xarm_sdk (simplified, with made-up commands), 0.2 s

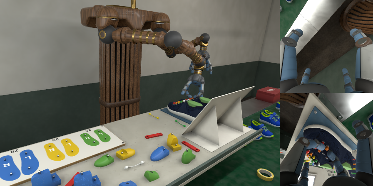R 484 242 88, 22 -44 -87, 97 2 24, 18, tips 0 -19 165, 116 0 177, -1 18 165, -116 0 177. L 267 604 220, 0 0 -100, 0 -100 0, 195, tips 0 110 179, 110 0 179, 0 -110 179, -110 0 179. Base. Camera 1336 -947 557, -74 60 -31, 62 79 4
right.set_servo_cartesian([484.1, 242.1, 87.6, 164.9, 25.3, 84.4])
right.set_gripper_position(78)
right.move_thumb(0.0, -19.3, 165.2)
right.move_index(116.3, -0.2, 176.5)
right.move_middle(-1.1, 18.3, 164.9)
right.move_ring(-116.4, -0.2, 176.5)
left.set_servo_cartesian([267.0, 604.0, 219.8, 179.9, 0.1, 0.0])
left.set_gripper_position(850)
left.move_thumb(0.0, 109.8, 178.8)
left.move_index(109.8, 0.0, 178.8)
left.move_middle(0.0, -109.8, 178.8)
left.move_ring(-109.8, 0.0, 178.8)
base.move(0.0, 0.0, 0.0)

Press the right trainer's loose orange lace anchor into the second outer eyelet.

right.set_servo_cartesian([482.0, 242.1, 93.9, 166.2, 15.6, 86.9])
right.set_gripper_position(58)
right.move_thumb(0.0, -16.1, 163.1)
right.move_index(128.8, -0.2, 170.0)
right.move_middle(-0.6, 16.3, 163.4)
right.move_ring(-127.9, -0.2, 170.5)
left.set_servo_cartesian([266.9, 604.9, 219.6, 179.9, 0.2, 0.0])
